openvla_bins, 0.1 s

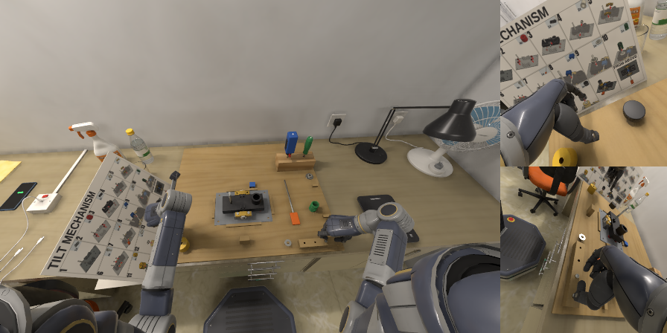R 301 275 679, 0 64 77, -98 -14 11, 11, tips 18 28 106, 18 65 108, 7 44 74, -10 40 66, -22 39 59. L -329 185 700, -2 43 90, 100 -6 6, 55, tips 16 1 124, 15 -95 126, 6 -43 74, -10 -40 66, -21 -39 60. Base. Head -4 50. Camera 759, 0 -64 -77

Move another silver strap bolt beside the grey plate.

126 130 131 128 128 128 28 128 128 128 128 128 128 128 128 128 128 128 128 128 128 128 128 128 128 128 128 128 146 128 128 128 128 128 128 128 128 128 128 128 128 128 128 128 128 128 128 128 128
